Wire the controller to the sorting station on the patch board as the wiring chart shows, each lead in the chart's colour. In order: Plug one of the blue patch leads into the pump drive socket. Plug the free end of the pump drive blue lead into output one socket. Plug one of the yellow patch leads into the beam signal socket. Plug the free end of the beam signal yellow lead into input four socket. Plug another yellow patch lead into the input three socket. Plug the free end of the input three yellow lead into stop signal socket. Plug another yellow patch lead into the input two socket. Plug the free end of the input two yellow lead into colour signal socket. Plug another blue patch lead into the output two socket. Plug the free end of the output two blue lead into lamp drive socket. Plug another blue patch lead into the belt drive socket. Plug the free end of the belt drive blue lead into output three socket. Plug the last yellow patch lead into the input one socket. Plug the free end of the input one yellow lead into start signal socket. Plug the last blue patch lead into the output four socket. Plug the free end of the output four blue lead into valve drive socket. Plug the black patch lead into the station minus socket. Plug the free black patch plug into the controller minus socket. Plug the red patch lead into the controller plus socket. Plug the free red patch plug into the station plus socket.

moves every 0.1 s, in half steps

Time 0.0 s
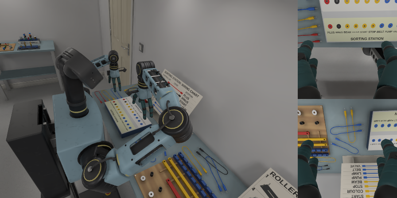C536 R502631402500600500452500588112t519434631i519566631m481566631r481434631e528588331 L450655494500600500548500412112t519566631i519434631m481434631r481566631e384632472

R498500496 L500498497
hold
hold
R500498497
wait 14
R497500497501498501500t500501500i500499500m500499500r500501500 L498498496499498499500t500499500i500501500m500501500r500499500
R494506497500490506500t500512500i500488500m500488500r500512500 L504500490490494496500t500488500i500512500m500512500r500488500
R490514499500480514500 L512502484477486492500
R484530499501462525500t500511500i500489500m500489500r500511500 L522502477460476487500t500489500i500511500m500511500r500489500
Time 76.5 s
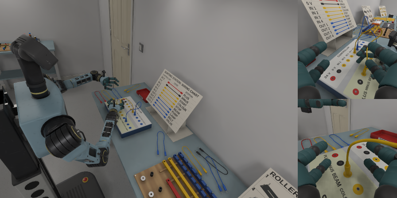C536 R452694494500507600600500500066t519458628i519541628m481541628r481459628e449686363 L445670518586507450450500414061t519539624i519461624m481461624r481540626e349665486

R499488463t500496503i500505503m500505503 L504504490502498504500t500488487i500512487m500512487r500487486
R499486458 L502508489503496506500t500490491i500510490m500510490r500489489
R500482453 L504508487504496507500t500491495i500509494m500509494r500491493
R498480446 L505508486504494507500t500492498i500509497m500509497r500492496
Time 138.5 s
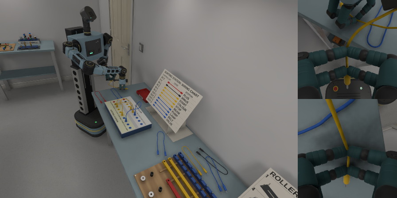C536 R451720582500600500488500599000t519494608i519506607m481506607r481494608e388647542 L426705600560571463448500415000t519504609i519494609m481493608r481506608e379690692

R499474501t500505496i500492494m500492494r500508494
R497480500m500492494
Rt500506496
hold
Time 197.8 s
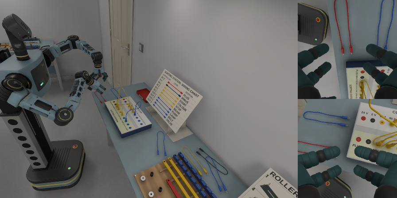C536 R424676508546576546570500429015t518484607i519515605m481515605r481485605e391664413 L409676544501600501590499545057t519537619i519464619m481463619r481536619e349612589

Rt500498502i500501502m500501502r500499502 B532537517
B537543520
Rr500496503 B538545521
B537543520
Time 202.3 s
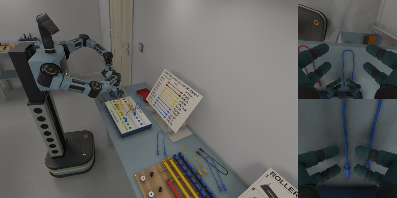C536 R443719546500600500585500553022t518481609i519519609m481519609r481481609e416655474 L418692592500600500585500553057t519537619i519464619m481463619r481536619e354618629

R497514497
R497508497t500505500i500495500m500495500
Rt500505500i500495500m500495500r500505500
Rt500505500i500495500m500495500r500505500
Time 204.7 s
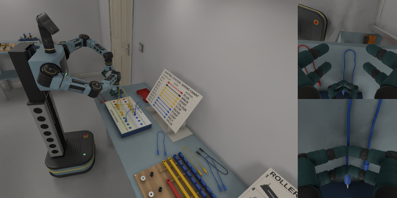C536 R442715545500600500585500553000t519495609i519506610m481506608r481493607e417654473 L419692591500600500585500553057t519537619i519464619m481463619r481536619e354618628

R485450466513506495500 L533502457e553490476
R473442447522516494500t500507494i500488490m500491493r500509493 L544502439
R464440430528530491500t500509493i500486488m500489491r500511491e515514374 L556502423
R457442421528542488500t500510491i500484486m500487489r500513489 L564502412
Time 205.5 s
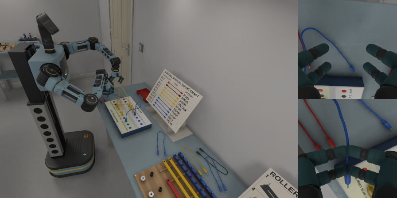C536 R427699525515597517598483508000t519495609i519506609m481506608r481494608e419659441 L440694564499600500585501553057t519537619i519464619m481463619r481536619e380618611

R410522487481548523500 L564504417
R418532502478538526500t500513488e487526551 L556502429
R434532509479526525500e494508547 L539502447
R452524510485516519500e504494534 L527500462
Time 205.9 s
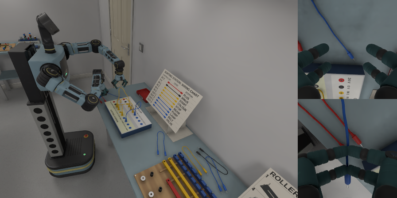C536 R413704525503600503599497487000t519495609i519506609m481506608r481494608e417663448 L450694552499600500585501553057t519537619i519464619m481463619r481536619e390620597

R470514505e505492518 L514500480
hold
R496500499499500501500t500512489i500481482m500484484r500516485
Rt500510492i500485486m500487489r500513489
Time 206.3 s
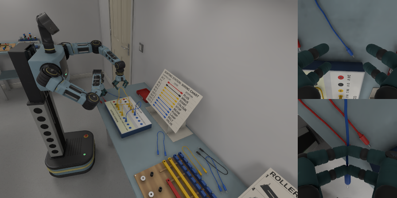C536 R411705525500600500599500485000t519495609i519506609m481506608r481494608e417662450 L451694550500600500585500553057t519537619i519464619m481463619r481536619e392620595

Rt500507495i500488491m500491493r500509493
Ri500489492m500492494r500508494
hold
R497500500i500489491
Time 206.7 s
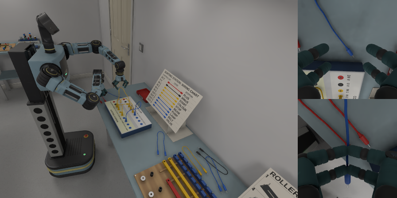C536 R411705525500600500599500485000t519495609i519506610m481506608r481493608e417662450 L451694550500600500585500553057t519537619i519464619m481463619r481536619e392620595

R499500501 L499498501
hold
hold
hold
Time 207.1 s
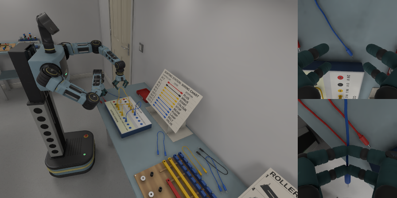C536 R411705526500600500599500485000t519495609i519506610m481506608r481494608e417662450 L451694551500600500585500553057t519537619i519464619m481463619r481536619e392620595

hold
hold
hold
L498512496500490500500t500492494i500508493m500508493r500492493
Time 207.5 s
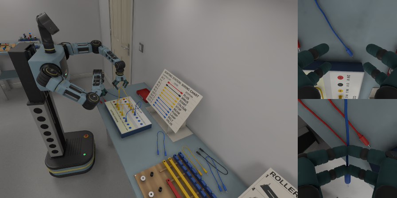C536 R411705526500600500599500485000t519495609i519506610m481506608r481493608e417662450 L451694550500600500585500553057t519537619i519464619m481464619r481536619e392620595

L497526492500478500500t500488491i500512491m500512491r500488491
L497544486500458500500t500489491i500511491m500511491r500489491
L498554482500444500500t500491495i500509494m500509494r500491494
Rm500491493 L497560480500436500500t500498499i500505498m500505498r500495498
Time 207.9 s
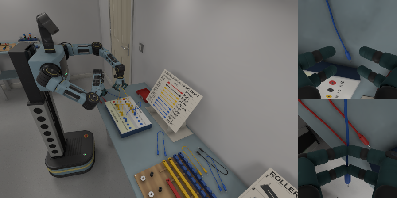C536 R411705525500600500599500485000t519495609i519506610m481506608r481493608e417662450 L451702548500600500568500574031t519523609i519476610m481476610r481524609e393624593

L498558482500436500500t500496498i500506497m500506497r500494497
L497550483501448499500t500496500i500504500m500504500r500496500
L498540487501462499500t500494497i500508496m500508496r500492496
L497522492t500498501i500501501m500502501r500499501
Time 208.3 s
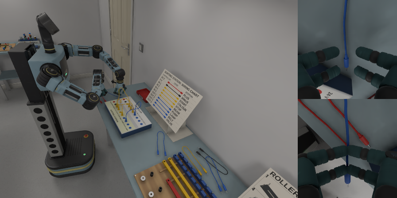C536 R411705525500600500599500485000t519495609i519506610m481506608r481493608e417662450 L451711545499600501542500591020t519518608i519482608m481482608r481518608e394629589

L498510496499492499500t500496498i500507497m500507497r500493497
Lt500501502i500498502m500498502r500502502
Lt500501501
L497498500
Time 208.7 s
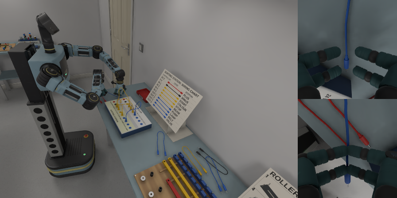C536 R411705525500600500599500485000t519495609i519506610m481506608r481493608e417662450 L451712545500600500541500591019t519518609i519483608m481483608r481517608e394630589

hold
L497500500m500499500
L499514499e504504490
L497528497
L497538497
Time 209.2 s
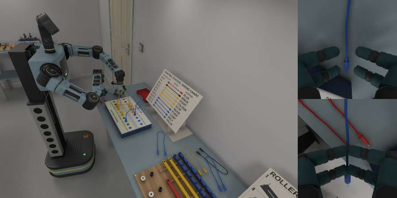C536 R411705525500600500599500485000t519495609i519506610m481506608r481493608e417663450 L451714545500600500541500591021t519519609i519481609m481481609r481519609e395630588

L496540499
L496534499
L497524500t500495500i500505500m500505500r500495500
L497514500
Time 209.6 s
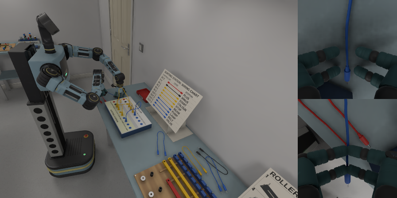C536 R411705525500600500599500485000t519495609i519506610m481506608r481493608e417663450 L451721545500600500541500591020t519518609i519482609m481481609r481518609e395634586

L497508500t500495500i500505500m500505500r500495500
Lt500495500i500505500m500505500r500495500
Lt500495500i500505500m500505500r500495500
Lt500495500i500505500m500505500r500495500
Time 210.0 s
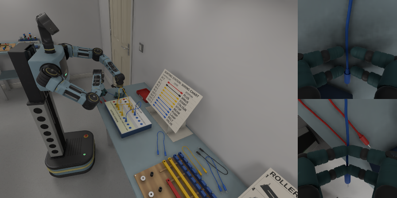C536 R411705525500600500599500485000t519495609i519506610m481506608r481493608e417663450 L451721545500600500541500591007t519511609i519488609m481488609r481512609e395635586

L499504499t500495500i500505500m500505500r500496500
Lt500496501i500504501m500504501r500496501
Lt500496501i500504501m500499501r500501501
Lt500495500i500505500
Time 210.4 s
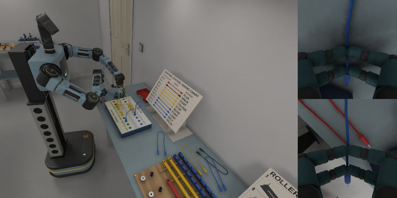C536 R411705525500600500599500485000t519495609i519506610m481506608r481493608e417663450 L451721545500600500541500591000t519507609i519492609m481491609r481509609e395635586

Lt500495500i500505500
Lt500497498i500504497m500505497r500495497
Lt500492493i500512490m500513490r500487490
L499502501t500488488i500519482m500520483r500481483
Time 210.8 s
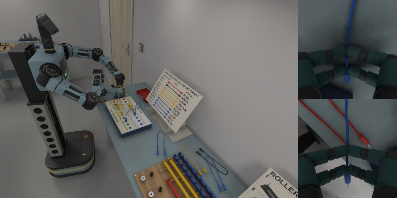C536 R411705525500600500599500485000t519495609i519506610m481506608r481493608e417663450 L451721545500600500541500591000t519505610i519492610m481491609r481509609e395635586

L499496501t500487487i500520480m500520481r500481481
L499488501t500488490i500518484m500516486r500485487
L497480500t500489490i500517485m500515487r500485488
L497474500t500491493i500514489m500512491r500488492
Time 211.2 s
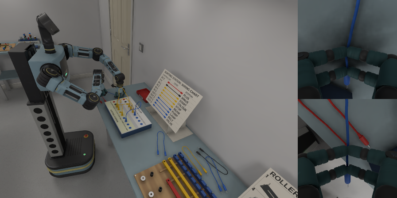C536 R411705525500600500599500485000t519495609i519506610m481506608r481493608e417663450 L451720545500600500541500591000t519505608i519494608m481494607r481506607e395634587

L497472500t500494496i500510493m500508495r500492495
L499480499t500494495m500508494
Lt500493495
hold
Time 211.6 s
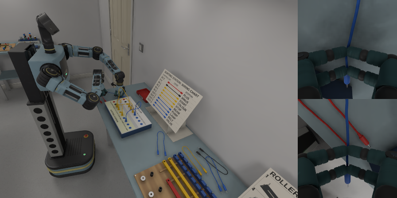C536 R411705525500600500599500485000t519495609i519506610m481506608r481493608e417663450 L451716545500600500541500591000t519505609i519493609m481493608r481506608e395632588

hold
R501492501501500499500 L497482500
R506486503506502497500 L497460500
R514476505508504494500 L500428506499496501500e498462514
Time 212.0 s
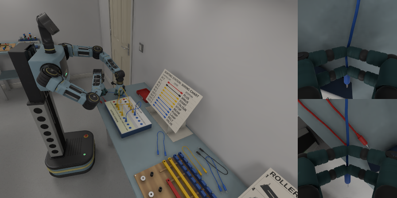C536 R412704526501600502599499484000t519495609i519506610m481506608r481493608e417662450 L451712545500600500541500591000t519505609i519493609m481493608r481506608e394631589

R521468506513504493500 L503410514495490506500e496452519
R529456508514506491500 L508406524481470515500t500492494i500513490m500511492r500490492e491464527
R536448509518508490500 L511416532467450524500t500491492i500514488m500513490r500488490
R541442512521510487500 L511432538458436530500t500489491i500516486m500514488r500486488
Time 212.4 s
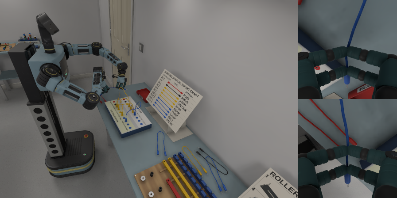C536 R418696528507599511598496480000t519495609i519506610m481506608r481493608e419660448 L453697549493599486521515597000t519505609i519494609m481494608r481506608e393624593

R546436516525512485500 L512446539456430532500t500488489i500518483m500516485r500485485
R549430516525514485500 L512454539453428532500t500487488i500519481m500517483r500483483
R550428514525516485500t500508494i500488490m500490492r500510492 L511458538453428532500t500487487i500519480m500518482r500482482
R549430516525516485500t500507495i500489491m500491493r500509493 L510462539453428532500
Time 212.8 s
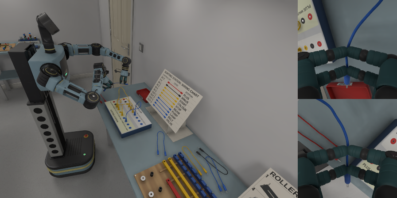C536 R427684531517595525595491471000t519495609i519506610m481506608r481493608e420657445 L455688555487588455474541588000t519505609i519494609m481494608r481506608e389627599

R549430516526518486500t500508494i500488490m500490492r500510492 L508466538453428532500e474522536
R549430516525518488500t500509492i500486487m500488490r500512490e510478493 L508468538453428532500
R549430516524520489500t500509493i500486488m500489491r500511491 L507466537454428531500
R549430516522520491500t500507495i500488491m500491493r500509493 L508466535454428531500
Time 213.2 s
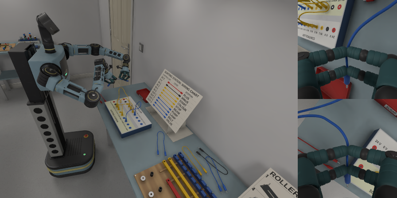C536 R436672534527589536590490458000t519495609i519506610m481506608r481493608e422653444 L457682561498570429433552553000t519505609i519494609m481494608r481506608e384631607

R549430516522520491500i500489491 L507468534454428531500
R549430516521520492500 L507468534453428532500e442538550
R550430514520520494500t500508494i500488490m500490492r500510492 L505466532451428531500t500487488i500519481e434544550
R550430514518518495500 L504466534451430531500e426546546
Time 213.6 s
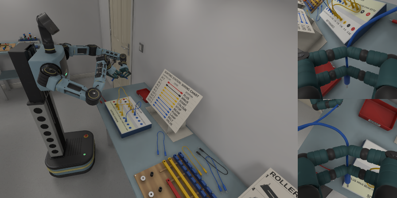C536 R444661537534584542585492448000t519495609i519506610m481506608r481493608e424650446 L459677566518552416412546510000t519505608i519494609m481494608r481506608e373636617

R549430516518518498500t500507495i500489491m500491493r500509494 L505464535453430530500e425540542
R544434514516516498500 L507462537454430531500e425534536
R541440512514514500500t500508493i500487488m500489491r500511491 L508458535454430531500e426528532
R536448509513512498500t500510492i500485486m500487489r500512489 L510456537457432528500e433516527
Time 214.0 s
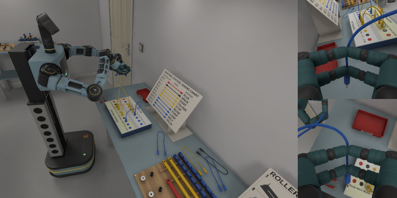C536 R454648540539579547579498438000t519495609i519506610m481506609r481493608e425645450 L462669574549533420413520455000t519505609i519494609m481494608r481506608e360642624

R530458506510510498500t500511491i500483484m500485487r500514487 L508456535461440524500
R521468504507506498500t500509493i500486489m500489491r500511491 L508462529469454518500
R514478502504504498500t500507495i500489491m500491493r500509493 L506472522479468513500
R507488501 L503482511487482507500
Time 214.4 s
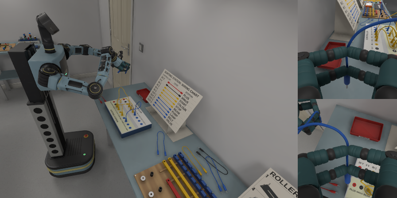C536 R458642542541577548576500435000t519495609i519506610m481506609r481493608e426643452 L464663580567526430428501431000t519505609i519494609m481494608r481506608e351641627

R501494499 Lt500489490i500517485m500515486r500485486
L499496499t500491493i500513489m500512490r500489490
Lt500493495i500510492m500508493r500492493
hold
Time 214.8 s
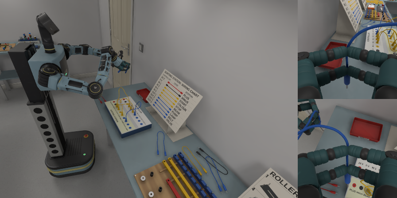C536 R458642542542577549576500435000t519495609i519506610m481506609r481493608e426642452 L464662580568526431429499430000t519505609i519494609m481494608r481506608e350641628

hold
hold
L498498496
R498498496 L498498493
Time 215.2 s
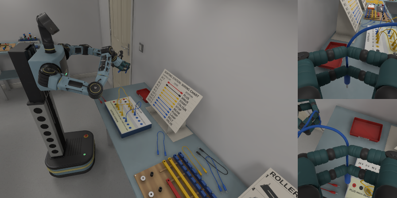C536 R458642542542577549576499435000t519495609i519506610m481506609r481493608e426642452 L464662580568526431429500430000t519505609i519494609m481493608r481506608e350641628

hold
hold
hold
hold
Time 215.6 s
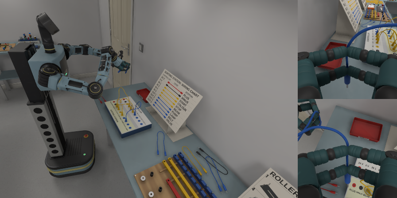C536 R458642542542577549576499435000t519495609i519507610m481506609r481493608e426642452 L464662579568526431429500430000t519505609i519494609m481494608r481506608e350641628

hold
hold
hold
hold
hold
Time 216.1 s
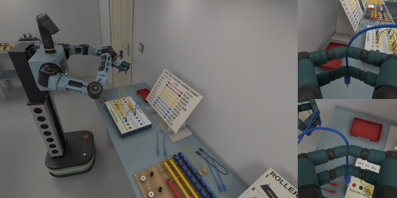C536 R458642542542577549576499435000t519495609i519507610m481506609r481493608e426642452 L464662579568526431429500430000t519505609i519494609m481494608r481506608e350641628

hold
B500499501
B499496503
B497490506
B496484510
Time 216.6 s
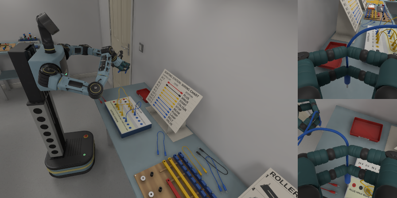C536 R458642541541577549577499436000t519495609i519506610m481506609r481493608e427642451 L463662579568526432429499429000t519505609i519494609m481494608r481506608e349641626

B495478514
B494472518
B492467522
B491462525
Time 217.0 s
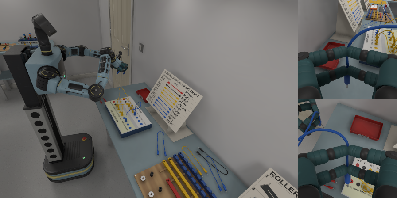C536 R456642536539577551580499440000t519495609i519506610m481506609r481493608e430642444 L460662574572526435433500426000t519505609i519494609m481493608r481506608e344641615

B490457528
B490452531
B489448534
B488444537
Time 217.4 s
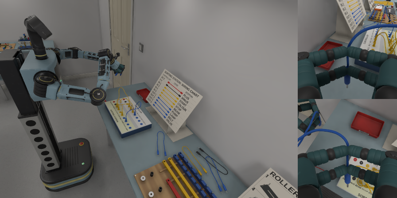C536 R454642528535577554584499446000t519495609i519506610m481506609r481493608e436642433 L454662567577526441439500421000t519505609i519494609m481493608r481507608e334641596

B487441539
B486437541
B486434543
B485431545
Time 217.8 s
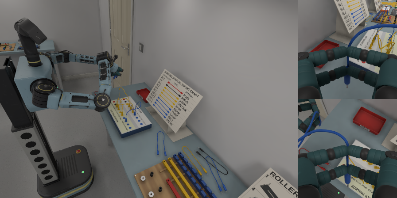C536 R451642515527577558591499458000t519495609i519506610m481506609r481493608e445642420 L447662553584526452450500413000t519505609i519494609m481493608r481507608e325641569

R501500496501500501500 B485429546
B485428547
B485427548
B485426549
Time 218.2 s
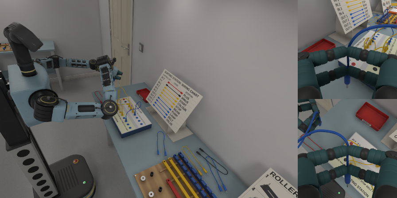C536 R451642501519577561596500471000t519495609i519506610m481506609r481493608e457642406 L441662538590526464463500407000t519505609i519494609m481493608r481507608e318641537

B485425549
L500498497 B485425549
B484426548
B485428547
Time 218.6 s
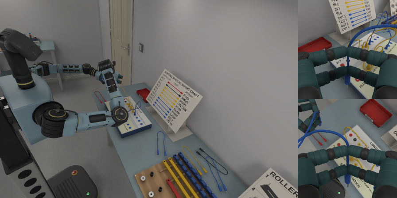C536 R452642486510577563599500485000t519495609i519506610m481506609r481493608e472642393 L437662521594526477477500403000t519505609i519494609m481493608r481507608e316641503

B485430546
B486431545
B486434543
B487437541
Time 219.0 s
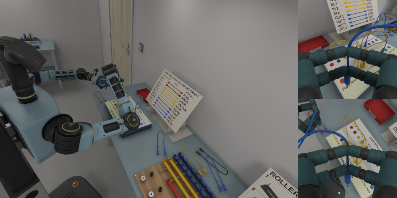C536 R456642473501577564600500498000t519495609i519506610m481506609r481493608e488642384 L436662506596526490490500401000t519505609i519494609m481493608r481507608e318641472

B487440539
B487443537
B488448535
B490452532
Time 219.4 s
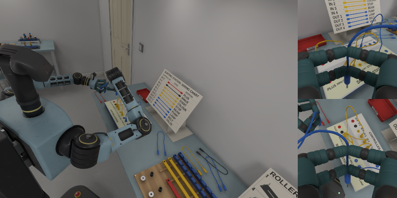C536 R460642462494577564600500509000t519495609i519506610m481506609r481493608e501642377 L437662493597526501501500400000t519505609i519494609m481493608r481507608e323641446

B491457528
B491462525
B492467522
B493472518
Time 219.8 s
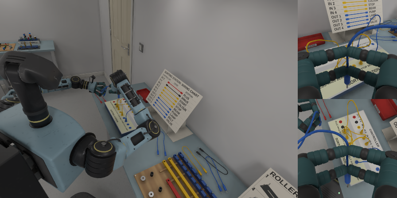C536 R463642456489577563599500516000t519495609i519506610m481506609r481493608e511642374 L438662485596526507508500400000t519505609i519494609m481493608r481507608e328641428

B495478514
B496483511
B497489508
hold
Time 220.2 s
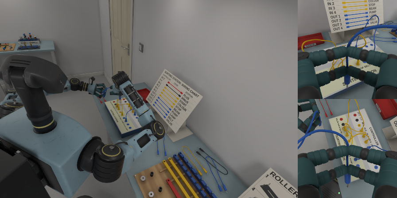C536 R465642453487577563598500520000t519495609i519506610m481506609r481493608e516642372 L439662480596526511512500401000t519505609i519494609m481493608r481507608e331641421

hold
hold
hold
hold
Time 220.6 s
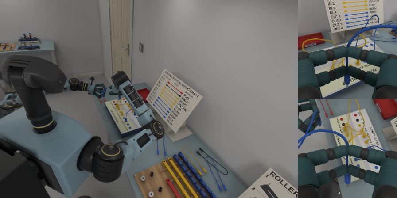C536 R464642453487577563598500520000t519495609i519506610m481506609r481493608e516642372 L438662481596526511512500401000t519505609i519494609m481493608r481507608e330641420

R503498494
hold
hold
hold
R488494489500494503500 L512502481501498499500
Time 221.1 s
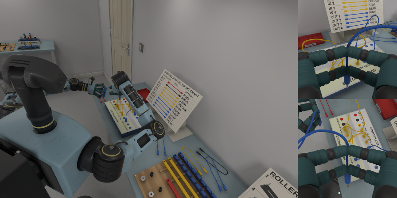C536 R464642453487577563598500520000t519495609i519506610m481506609r481493608e516643372 L438662480596526511512500401000t519505609i519494609m481493608r481507608e330641420

R477488478499488504500 L526508461501494499500
R459484462500476508500 L545516432501488496500
R455488455503464514500t500508494i500487490m500490492r500510492 L561522409503482491500
R491522466508448524500 L577528386504474487500
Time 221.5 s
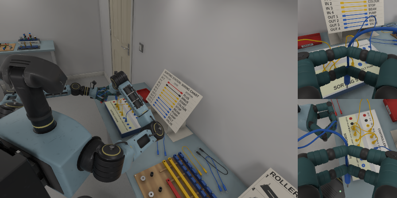C536 R459640449479576561595503529000t519495609i519506610m481506609r481493608e516644372 L443664473596524516517500401000t519505609i519494609m481493608r481506608e329642419

R544560489516440532500t500509492i500486487m500488489r500512490 L587528373507470484500t500492494i500512491m500510493r500490493e528474526
R591586509531440540500t500510491i500484485m500486488r500513488 L590530367505466483500
R611594519545450545500t500512490i500482483m500485486r500515486 L588534369505464486500t500493495i500510492m500509494r500491494
R615596524555470547500t500513489i500481481m500483484r500517484 L578536376504468487500t500493494m500509493r500491493
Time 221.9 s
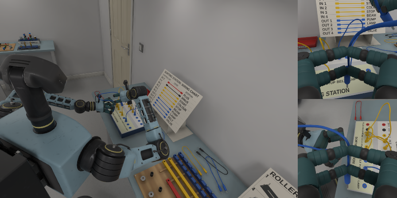C536 R468652447440557555574515565000t519495609i519506610m481506609r481494608e523660355 L461670449592513537537500407000t519505609i519494609m481493608r481506609e337640425

R614596525559490542500t500514487i500480479m500482481r500518482 L568530391504474490500t500492493i500513490m500511491r500489491
R611598525559514534500 L553522415503482491500t500490492i500514488m500513489r500487489
R610598527554530524500 L538512439503488494500t500493495i500511492m500509493r500491493
R598602530544542514500 L520506467
